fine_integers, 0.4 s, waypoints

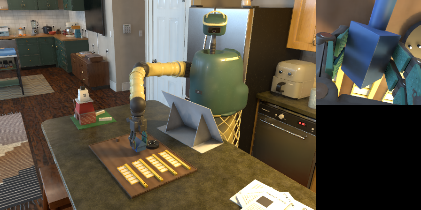R 920 118 71, -1 0 -100, -98 22 1, 63. Base. Camera 1785 1093 797, -67 -65 -36, -69 72 0
92006,11786,7061,19589,-24493,-52,6270,0,0,0

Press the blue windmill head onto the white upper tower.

92013,11777,7491,19590,-24487,-36,5280,0,0,-3
